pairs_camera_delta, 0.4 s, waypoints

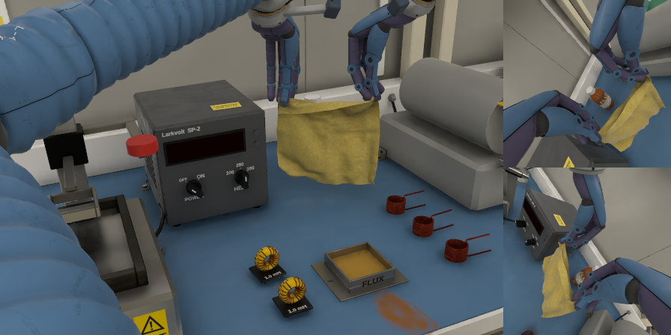R 201 -127 847, 5 90 43, -64 -30 70, 0, tips 12 35 144, 24 41 142, 6 45 143, -11 42 138. L 58 -122 855, 4 90 43, -21 43 -88, 0, tips 14 -31 144, 21 -44 142, 5 -43 143, -11 -42 138. Camera 463, -5 -90 -43

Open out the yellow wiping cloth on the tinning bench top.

R: position x=+0 y=+0 z=+1 rotation rx=+0.1 ry=-0.1 rz=-0.2 grip=+1 thumb thumb_x=+5 thumb_y=+26 thumb_z=-4 index index_x=-5 index_y=-12 index_z=-7 middle middle_x=-1 middle_y=-8 middle_z=-4 ring ring_x=+0 ring_y=+0 ring_z=+0 | L: position x=+0 y=+0 z=-1 rotation rx=+0.0 ry=+0.1 rz=+0.2 grip=+1 thumb thumb_x=+3 thumb_y=-26 thumb_z=-3 index index_x=-2 index_y=+12 index_z=-6 middle middle_x=+1 middle_y=+8 middle_z=-4 ring ring_x=+0 ring_y=+0 ring_z=+0
